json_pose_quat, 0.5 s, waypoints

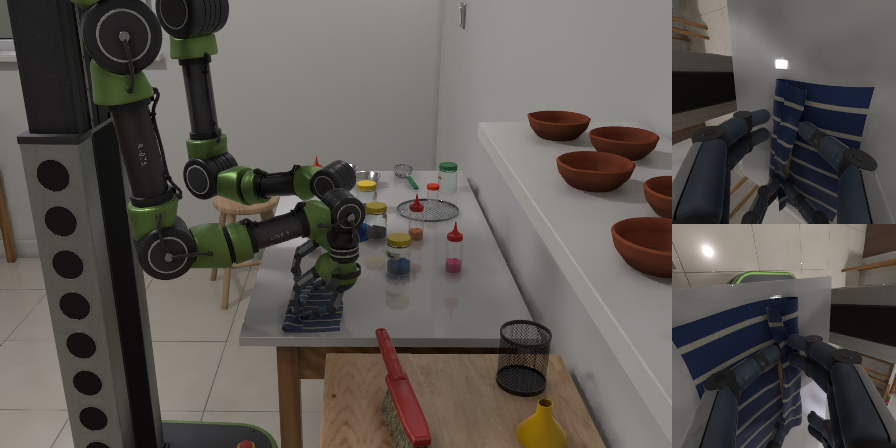R 342 -68 24, -62 -1 -79, -79 -1 62, 8, tips 0 -13 145, 12 12 147, -12 11 147. L 339 50 37, -53 -1 -85, 85 1 -53, 31, tips 0 25 146, 12 -23 147, -12 -23 147. Base. Camera 507 -1347 728, -7 93 -37, 100 7 -1
{"right": {"position": [0.342, -0.068, 0.024], "rotation": [0.233, 0.673, -0.663, -0.228], "gripper": 0.008, "thumb": [0.000, -0.013, 0.145], "index": [0.012, 0.012, 0.147], "middle": [-0.012, 0.011, 0.147]}, "left": {"position": [0.339, 0.050, 0.037], "rotation": [0.194, -0.675, -0.683, 0.197], "gripper": 0.031, "thumb": [0.000, 0.025, 0.146], "index": [0.012, -0.023, 0.147], "middle": [-0.012, -0.023, 0.147]}, "base": [0.000, 0.000, 0.000]}

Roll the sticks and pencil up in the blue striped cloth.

{"right": {"position": [0.340, -0.067, 0.034], "rotation": [0.203, 0.683, -0.671, -0.206], "gripper": 0.009, "middle": [-0.012, 0.013, 0.147]}, "left": {"position": [0.339, 0.051, 0.040], "rotation": [0.171, -0.682, -0.689, 0.177], "gripper": 0.029, "thumb": [0.000, 0.024, 0.146], "index": [0.012, -0.022, 0.147], "middle": [-0.012, -0.022, 0.147]}}
